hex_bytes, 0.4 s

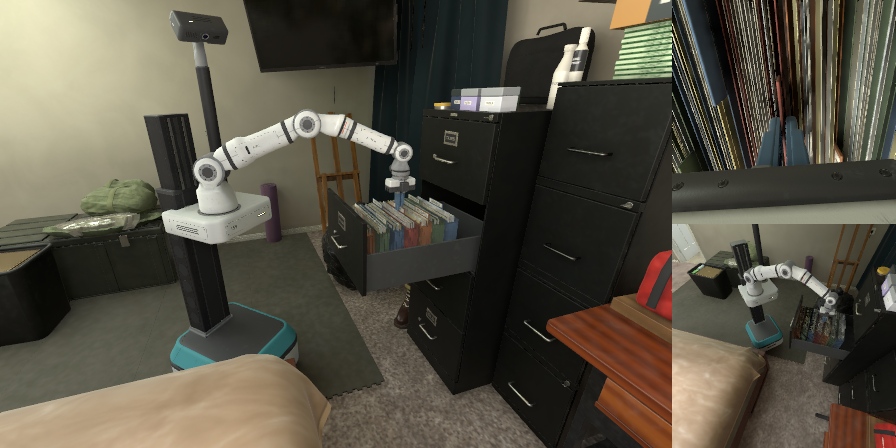R 247 433 1220, 0 100 0, 96 0 29, 4. Camera 655, -1 38 92, 100 3 0

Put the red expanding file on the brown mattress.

7FF7FC77F800800800FFF
